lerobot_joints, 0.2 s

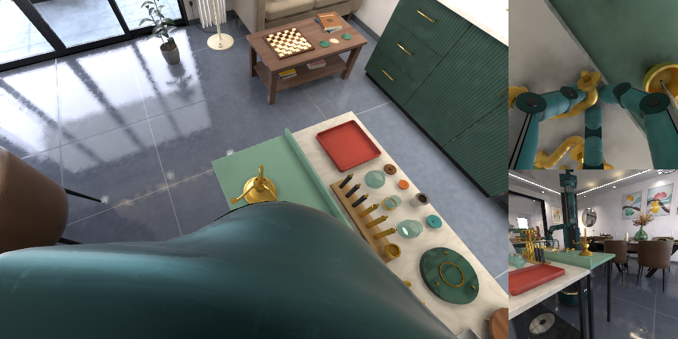R joints 100 -8 89 -14 -46 -159, 9 -283 805, 0 6 -100, 42 91 6, 15, tips 0 -17 154, 13 7 152, -13 7 153. Torso joints 825. Base. Camera 91 18 1700, 44 13 -89, 28 -96 0
{"j1.pos": 100.1, "j2.pos": -8.5, "j3.pos": 89.0, "j4.pos": -13.8, "j5.pos": -45.7, "j6.pos": -159.2, "grip.pos": 10, "thumb_x.pos": 0.0, "thumb_y.pos": -17.3, "thumb_z.pos": 154.4, "index_x.pos": 12.9, "index_y.pos": 7.5, "index_z.pos": 151.8, "middle_x.pos": -12.6, "middle_y.pos": 7.3, "middle_z.pos": 152.8, "t1.pos": 825.3, "forward.pos": 0.0, "left.pos": 0.0, "turn_left.pos": 0.0}

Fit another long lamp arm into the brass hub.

{"j1.pos": 100.1, "j2.pos": -8.5, "j3.pos": 89.8, "j4.pos": -13.6, "j5.pos": -46.4, "j6.pos": -159.5, "grip.pos": 7, "thumb_x.pos": 0.0, "thumb_y.pos": -14.5, "thumb_z.pos": 154.4, "index_x.pos": 12.2, "index_y.pos": 7.0, "index_z.pos": 152.4, "middle_x.pos": -10.7, "middle_y.pos": 6.5, "middle_z.pos": 152.9, "t1.pos": 825.4, "forward.pos": 0.0, "left.pos": 0.0, "turn_left.pos": 0.0}
